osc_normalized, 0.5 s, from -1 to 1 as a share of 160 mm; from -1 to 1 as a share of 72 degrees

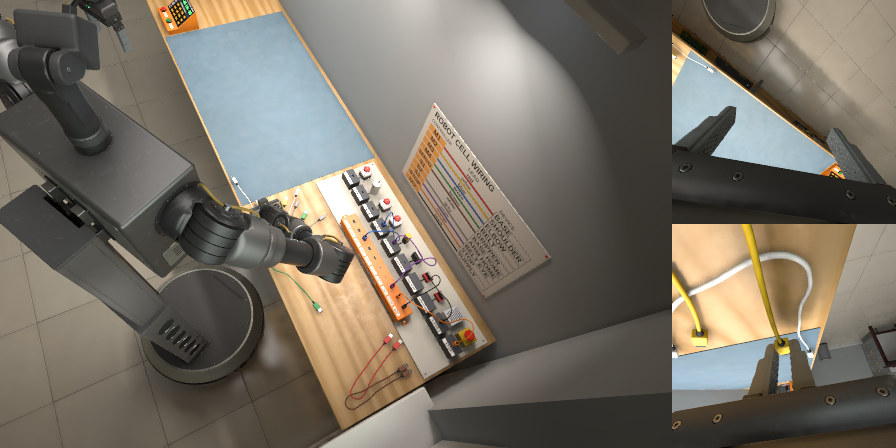R 397 -55 45, 31 62 -72, -90 44 -1, 15. L 368 436 513, 0 0 -100, 0 100 0, 110. Base. Camera -103 -585 1360, 42 18 -89, 59 -80 11

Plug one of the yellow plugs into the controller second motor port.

[-0.347, -0.356, 0.491, -0.161, -0.074, 0.170, 1.00, 0.000, 0.000, 0.000, 0.000, 0.000, 0.000, -1.00, 0.000, 0.000, 0.000]
